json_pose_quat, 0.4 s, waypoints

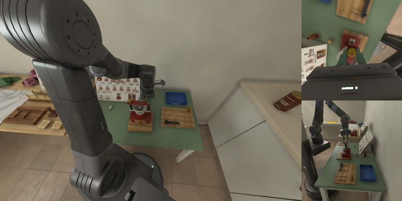R 88 -440 248, 0 0 -100, -71 70 0, 28. Base. Head -61 50. Camera -133 -69 776, 31 -56 -77, -88 -48 0
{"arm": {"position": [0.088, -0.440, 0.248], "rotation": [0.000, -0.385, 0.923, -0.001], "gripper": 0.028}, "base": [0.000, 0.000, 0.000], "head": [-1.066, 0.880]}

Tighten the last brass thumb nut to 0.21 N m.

{"arm": {"rotation": [0.000, 0.078, 0.997, 0.000], "gripper": 0.000}, "head": [-1.063, 0.879]}
